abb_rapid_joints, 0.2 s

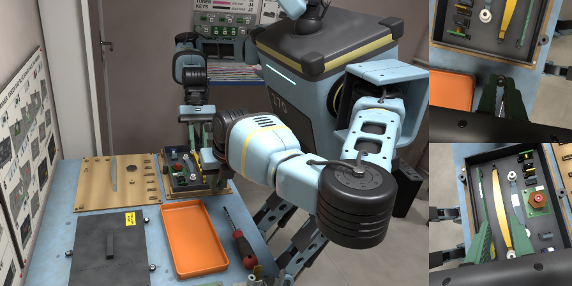R joints 106 45 -94 131 -100 53 -3, 360 -51 922, 2 54 -84, 100 -2 1, 28. L joints 107 50 -93 133 -97 71 -9, 358 135 908, -1 -27 -96, -100 2 0, 12. Torso joints 429. Base. Camera 599 757 1399, -30 -82 -48, -95 29 9
T_ROB_R: MoveAbsJ [105.7,45.5,-94.4,131.3,-100.1,53.2,-2.8], vmax, fine, tool0;
T_ROB_R: g_MoveTo 28.0;
T_ROB_L: MoveAbsJ [106.9,50.4,-93.3,132.6,-97.0,71.4,-9.2], vmax, fine, tool0;
T_ROB_L: g_MoveTo 11.9;
Set_torso [429.0];
Set_base [0.0,0.0,0.0];

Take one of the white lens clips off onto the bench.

T_ROB_R: MoveAbsJ [109.6,44.7,-95.5,131.3,-97.4,61.1,-1.9], vmax, fine, tool0;
T_ROB_L: MoveAbsJ [105.1,50.7,-96.2,131.8,-100.4,69.1,-9.8], vmax, fine, tool0;
T_ROB_L: g_MoveTo 0.0;
Set_base [0.0,-0.1,0.0];
